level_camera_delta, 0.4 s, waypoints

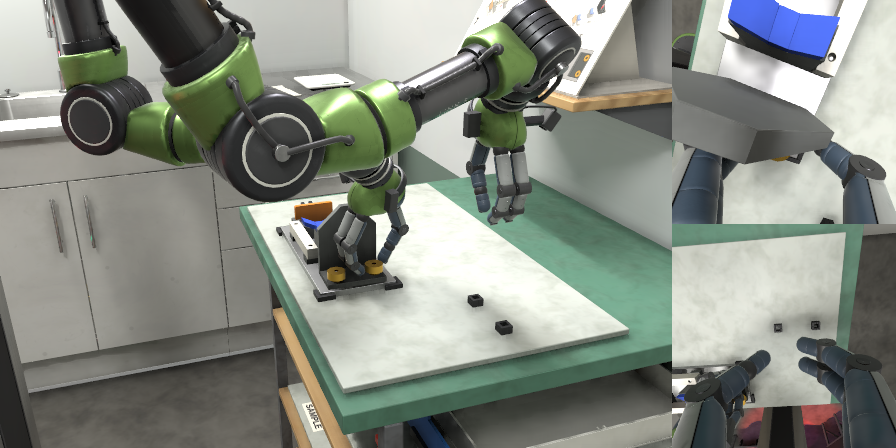R 200 323 851, 0 100 0, 31 0 -95, 27, tips 0 -23 145, 12 21 146, -12 22 146. L 39 438 947, -9 99 14, 85 0 53, 33, tips 0 25 145, 12 -24 147, -12 -26 147. Base. Camera 487, -1 37 93, 100 3 0

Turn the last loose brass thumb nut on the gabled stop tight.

R500500500501500500499t500500500i500500500m500499500 L506500466500500500498t500499500i500501500m500503499 B500500500
